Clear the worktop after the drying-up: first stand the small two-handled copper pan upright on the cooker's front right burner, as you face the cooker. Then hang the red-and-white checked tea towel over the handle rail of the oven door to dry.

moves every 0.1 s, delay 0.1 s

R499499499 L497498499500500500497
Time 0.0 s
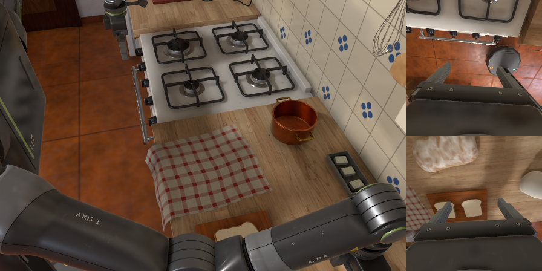C547 R561664313500600500524500403110e493633301 L429671506500600500524500403110e361588512

R499500498501500498500 L505498496500499498500
R500500497503500494500 L516498491501498494493
R500498496505501490500 L527497487502497492500
R498496496508500487500 L537497483502497490495
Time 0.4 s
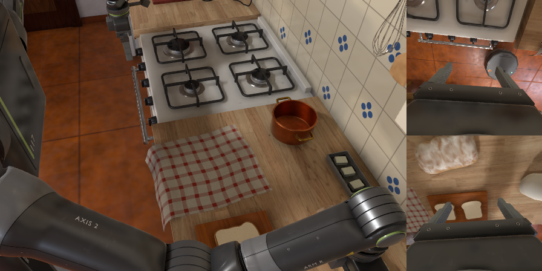C547 R562664313506600503523501403110e491635299 L435671504505600501526499403103e360596512

R492493495508500487500 L544497481502496489500
R484490494508499488500 L546497481503494489495
R476486494507499490500 L548497480503493489500
R469483493505499492500 L549497479502492490495
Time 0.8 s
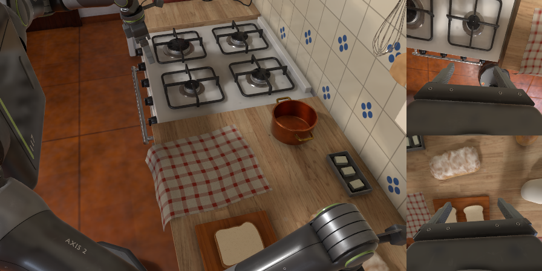C547 R555659311527595515525508403110e480644283 L457670495523597506534497406093e375635505

R464480492503499493500 L549497479502491490500
R461477490502500493500 L549497479501491490496
R459474489501500493500 L549497480501491490500
R458473489499501494500 L548497481501490491495
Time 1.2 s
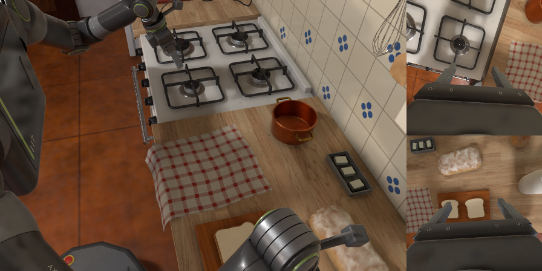C547 R539649308538591517526507404110e469643265 L480669486536593511546493411084e399657489

R459473489498502493500 L548497481500490492500
R461474489498502492500 L549497481500489493496
R466478491499502492500 L548497481501489495500
R474483494499501494500 L546497481501489498495
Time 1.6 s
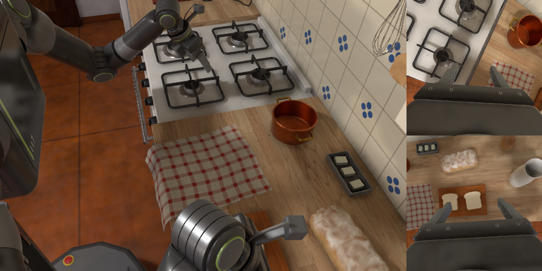C547 R524640304548587513524502403110e461634251 L499668478542589517558488419075e416663474

R484489497 L545497481502488500500
R494495499500500499500 L545497481502488501495
L544496481503488502500
L543495481504489502496
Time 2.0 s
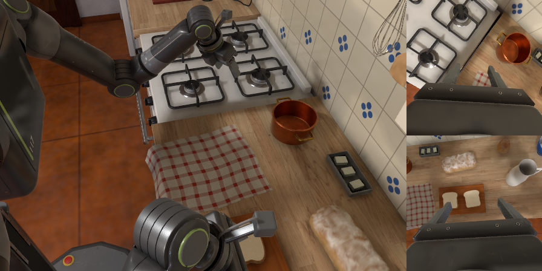C547 R519636303552585513524500403110e455625242 L523666468536589527573491432065e443659450

L541495482505490501500
L539496484506491500496
L536496485507492499500
L533495486507493498500
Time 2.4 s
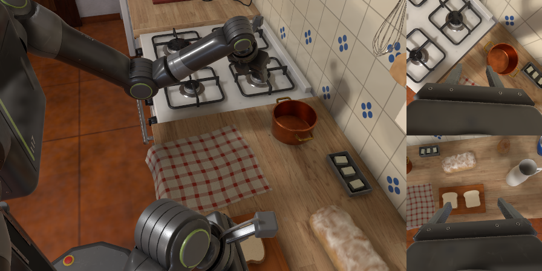C547 R519636302552585513524500403110e455624242 L539664460530587538581497442057e454650440

L529496488507495498500
L523497490506496497500
L513498495504498497500
L504499500501500499497
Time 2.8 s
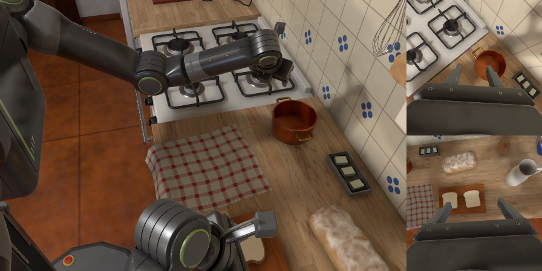C547 R519636302552585513524500403110e455624242 L552662453530582549585500448057e464637430

hold
hold
hold
hold
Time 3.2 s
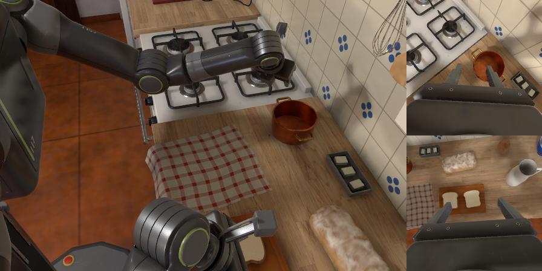C547 R518636303552585513524500403110e455624242 L552662454530582549585500448057e464636430

hold
hold
hold
hold
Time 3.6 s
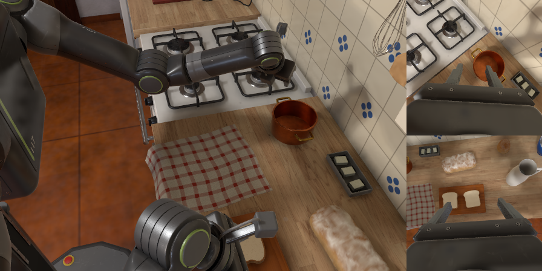C547 R519636302552585513524500403110e455624242 L552662454530582549585500448054e464636430

hold
R497498501 L497499502
L496499502
R497498501
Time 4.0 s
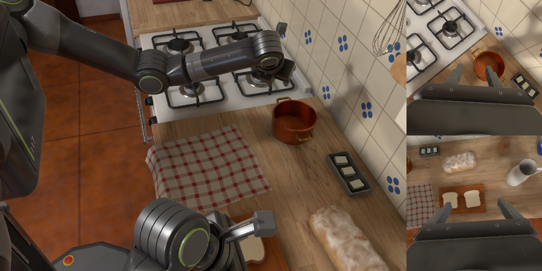C547 R518636303552585513524500403110e455624242 L552662454530582549585500448054e464637430

hold
hold
hold
R498503500e502508503 L498502501e502500500
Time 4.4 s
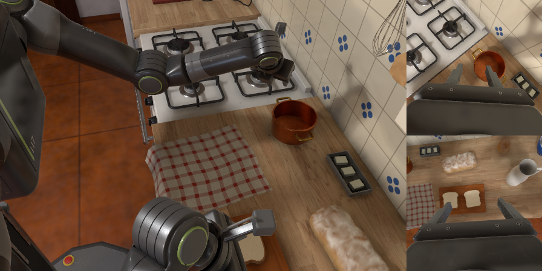C547 R518636303552585513524500403110e455624242 L551662454530582549585500448054e464637431

R498509500e502514503 L498509501e502507500
R498516500e502522503 L498517501e502514500
R499522500e501527503 L498523501e502518499
R499526501e500530504 L499526501e501519499
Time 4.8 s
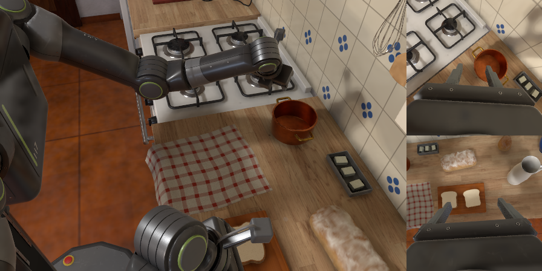C547 R518642303552585513524500403110e455629242 L551668454530582549585500448054e464641431

R498524501e500529504 L498524500e501518499
R498518501e502523503 L498518500e502516499
R498516500e502522503 L498516501e502515500
R498517500e502522503 L498517501e502515500
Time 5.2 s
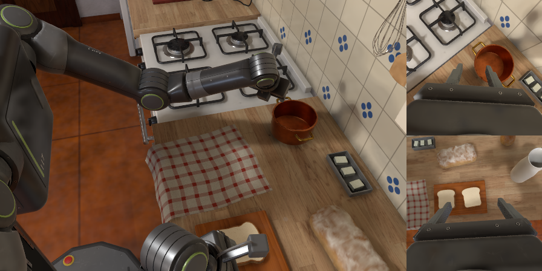C547 R518653303552585513524500403110e454641242 L551679454530582549585500448054e464653430

R498518500e502523503 L498518501e502516500
R498519501e502524503 L498519501e502516500
R499515501e503521503 L498515501e503515500
R498509500e505515502 L498509501e503511500
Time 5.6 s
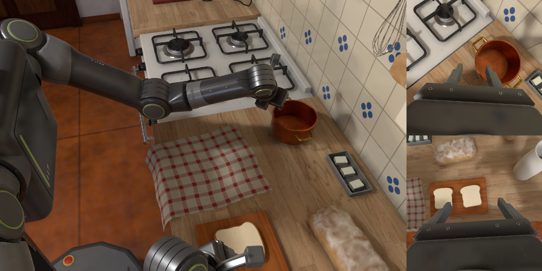C547 R518661303552585513524500403110e454649242 L551688454530582549585500448054e464662431

R498502500
hold
hold
hold
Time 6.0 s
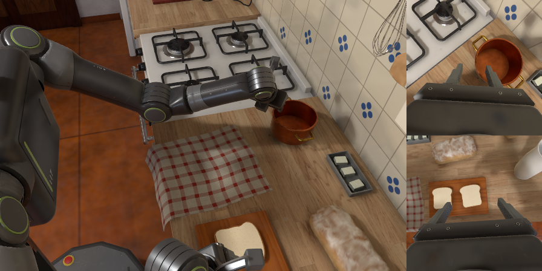C547 R518662303552585513524500403110e455650242 L551688454530582549585500448054e464663431

hold
L503509506500500500496
L508519511500499500491
L510524515
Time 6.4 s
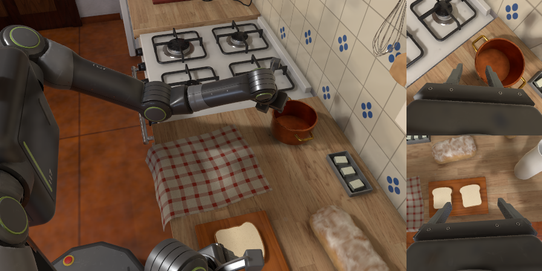C547 R518662303552585513524500403110e455650242 L553691456529582549585500448054e464663431

L510524515500500499488
L509522513
L507518511
L503509506
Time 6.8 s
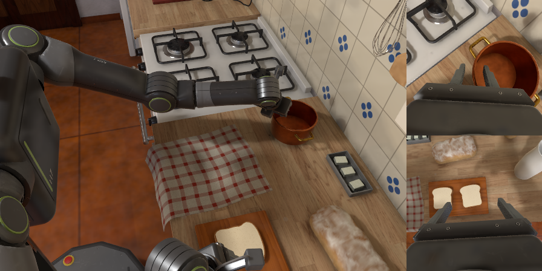C547 R518662303552585513524500403110e455650242 L558702462529582550586500449042e467656433

hold
hold
L496499501500500500460
L496499501500500500460
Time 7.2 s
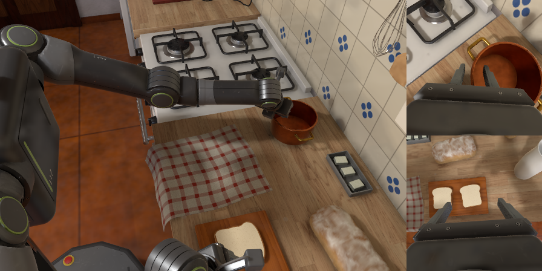C547 R518662303552585513524500403110e455650242 L559704463530582549586500448042e469652434

L496499501500500500460
L496499500
L496498500500500500464
hold
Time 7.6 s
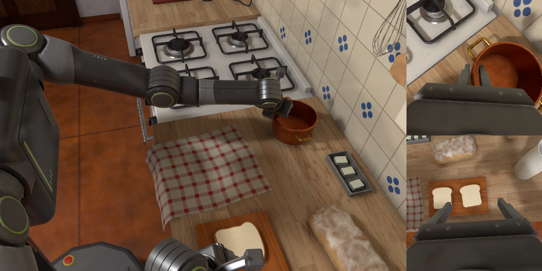C547 R518662303552585513524500403110e455650242 L559704463529582549586500449007e469652434

hold
hold
hold
hold
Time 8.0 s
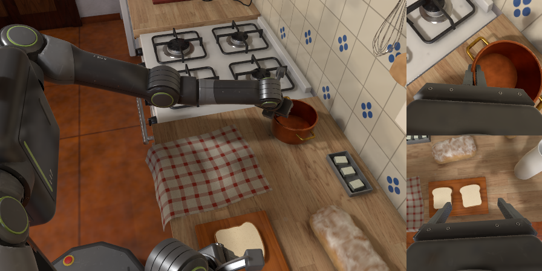C547 R518662303552585513524500403110e455650242 L559704463529582549586500449006e469652434

hold
hold
R498495500e502501503 L496495501e501494499
R498489500e502495503 L496489501e501487499
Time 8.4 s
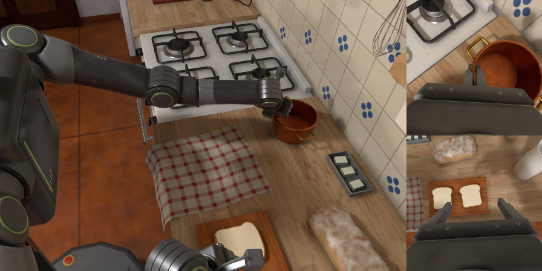C547 R518662303552585513524500403110e455650242 L559704463529582549586500449006e469652434

R498483500e502489503 L496482501e502479499
R497478500e503485503 L497475500e501477500
R497476500e504484503 L497473499e500480500
R498478500e504486504 L497475499e501480500
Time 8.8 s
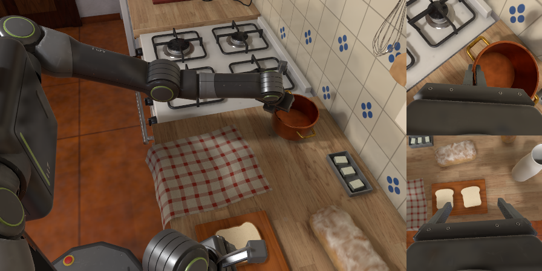C547 R518654303552585512524500403110e455643241 L559696463528582550586502448006e469646434

R498482500e503489504 L497478500499500498500e501480500
R498481500e502488504 L497478500e501478500
R498480500e502486504 L497478500e502475500
R497479500e502486504 L497477500e502474499
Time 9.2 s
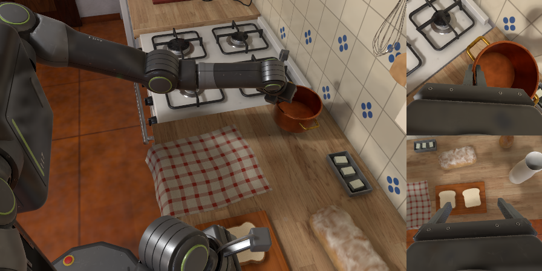C547 R518645303552585513524500403110e455635241 L559687463529582549586501449006e469639434

R497478500e503485504 L496475500e502475500
R498476500e504484504 L496475500e502474500
R498477500e504484504 L497476500e502473499
R498479500e503486504 L497476500e502474499
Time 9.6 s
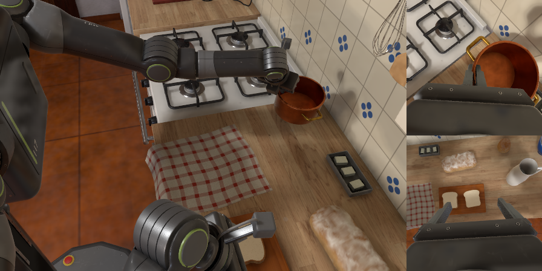C547 R518636303552585513524500403110e455625241 L559678463529582549586501449006e469630434

R498478500e503485504 L497476500e502474500
R497478500e503486504 L496477500e502474499
R497482500e501488505 L496480501e503473499
R497488500e501495505 L496487500e503476499
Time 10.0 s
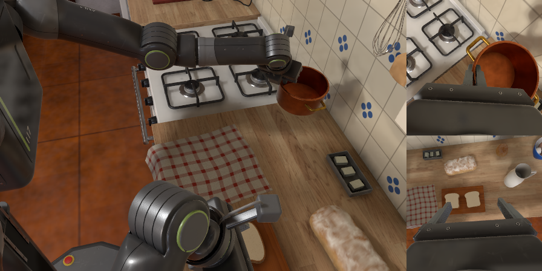C547 R518627303552585512524500403110e455616241 L559668463529582549586501449006e469620434

L496493500
hold
R499498500
hold
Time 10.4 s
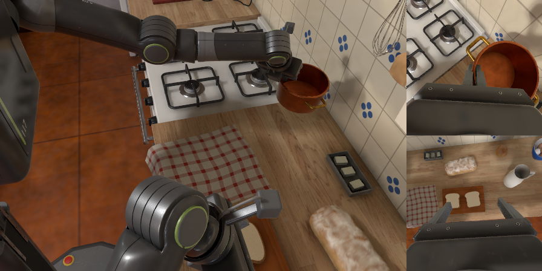C547 R518625303551585513524500403110e454613241 L559667463529582549586501448006e469616434

hold
L486498507
L474500515499499498500
L463504523499498499500
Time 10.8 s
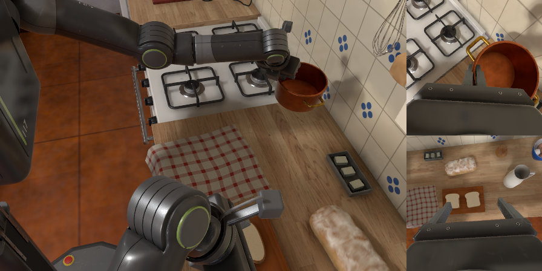C547 R518625302551585513524500403110e455613241 L556667464529582549586500448006e467620435

L457504527499497499500
L453506529499496499500
L453506530499496500500
L453506529499497500500
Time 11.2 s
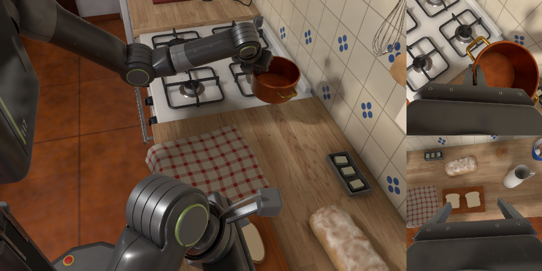C547 R518625303552585513524500403110e455613242 L538670476528583549588499452006e452640442

L454506529499497499500
L454506530499496499500
L453506530499496500500
L453506530499497500500
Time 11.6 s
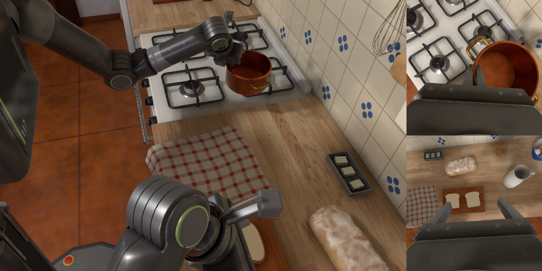C547 R518625303552585513524500403110e454613241 L515674491525584549590499457006e433653455

L453506530499497500500
L454506530499497500500
L454506530499497499500
L454507529499496499500
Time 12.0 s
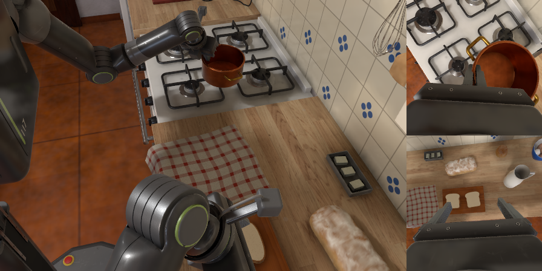C547 R518625303552585513524500403110e455613242 L495677504523584549592499460006e415657468

L456509527
L462514524500498500500
L467520520500498500500
L474524516499498499500
